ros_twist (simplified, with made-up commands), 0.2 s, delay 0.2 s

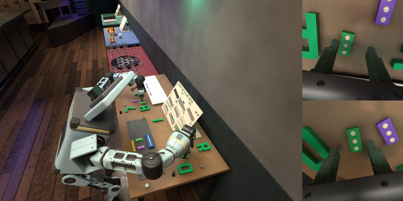R 618 -271 56, 0 -1 -100, 37 93 -1, 46. L 475 390 54, 0 0 -100, 6 100 0, 46. Base. Camera 248 -839 1018, 20 76 -62, 96 -27 -2

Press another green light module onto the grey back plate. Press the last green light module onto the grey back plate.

right_twist: {linear: {x: 0.017, y: 0.005, z: -0.091}, angular: {x: 0.00, y: -0.01, z: -0.03}}
right_gripper: {position: 0.046}
left_twist: {linear: {x: 0.044, y: -0.042, z: -0.092}, angular: {x: 0.00, y: 0.00, z: 0.00}}
left_gripper: {position: 0.046}
cmd_vel: {linear: {x: 0.000, y: 0.000}, angular: {z: 0.00}}
